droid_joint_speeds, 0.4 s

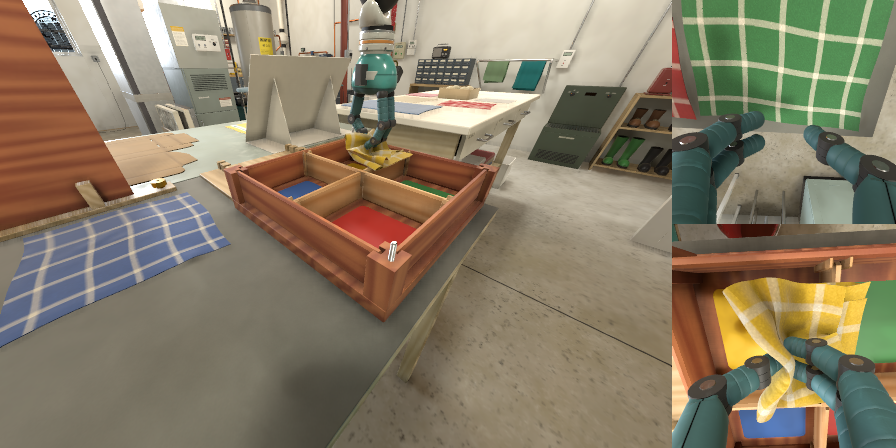R joints 93 87 -98 89 -75 69 16, 468 -457 109, -1 0 -100, -100 -2 1, 0, tips 0 -7 143, 12 7 145, -12 8 145. L joints 93 96 -96 128 -90 66 -128, 348 340 101, 0 0 -100, -100 -2 0, 34, tips 0 26 146, 12 -25 147, -12 -25 146. Torso joints 470. Base. Head -45 35. Camera 170 -62 238, 58 -58 -57, -71 -71 0

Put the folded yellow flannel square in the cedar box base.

[-0.01, -0.03, 0.00, -0.04, 0.00, -0.01, -0.01, 1.00, 0.000, 0.000, 0.000, 0.000, 0.000, 0.000, 0.000, 0.000, 0.000, 0.00, 0.00, 0.00, 0.00, 0.00, 0.00, 0.00, 0.73, 0.000, 0.000, 0.000, 0.000, 0.000, 0.000, 0.000, 0.000, 0.000, 0.000, 0.000, 0.000, 0.000, 0.00, 0.00]
